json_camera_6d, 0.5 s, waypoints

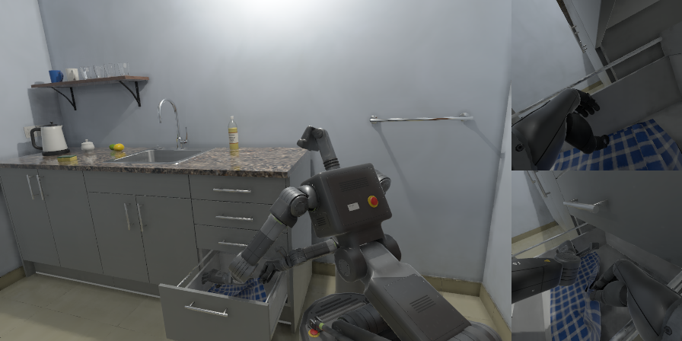R 25 532 1468, -62 77 -14, -37 -13 92, 0, tips 14 41 126, 17 53 126, 4 49 126, -12 47 122, -28 50 110. L -234 601 1612, -38 71 59, 82 55 -14, 51, tips 15 -14 124, 21 -80 125, 4 -80 126, -13 -81 122, -27 -82 109. Camera 1250, -6 -97 -24
{"right": {"position": [0.025, 0.532, 1.468], "rotation": [-0.691, -0.623, -0.367, -0.368, -0.135, 0.920], "gripper": 0.000, "thumb": [0.014, 0.041, 0.126], "index": [0.017, 0.053, 0.126], "middle": [0.004, 0.049, 0.126], "ring": [-0.012, 0.047, 0.122], "little": [-0.028, 0.050, 0.110]}, "left": {"position": [-0.234, 0.601, 1.612], "rotation": [0.429, -0.430, 0.795, 0.820, 0.554, -0.143], "gripper": 0.051, "thumb": [0.015, -0.014, 0.124], "index": [0.021, -0.080, 0.125], "middle": [0.004, -0.080, 0.126], "ring": [-0.013, -0.081, 0.122], "little": [-0.027, -0.082, 0.109]}}

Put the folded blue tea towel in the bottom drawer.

{"right": {"position": [0.025, 0.532, 1.468], "rotation": [-0.691, -0.623, -0.367, -0.367, -0.135, 0.920], "gripper": 0.000, "thumb": [0.018, 0.069, 0.115], "index": [0.019, 0.035, 0.120], "middle": [0.005, 0.042, 0.123], "ring": [-0.012, 0.047, 0.122], "little": [-0.028, 0.049, 0.110]}, "left": {"position": [-0.220, 0.579, 1.565], "rotation": [0.627, -0.470, 0.621, 0.768, 0.510, -0.388], "gripper": 0.052, "thumb": [0.015, -0.013, 0.124], "index": [0.021, -0.080, 0.125], "middle": [0.004, -0.080, 0.125], "ring": [-0.013, -0.081, 0.121], "little": [-0.027, -0.083, 0.109]}}
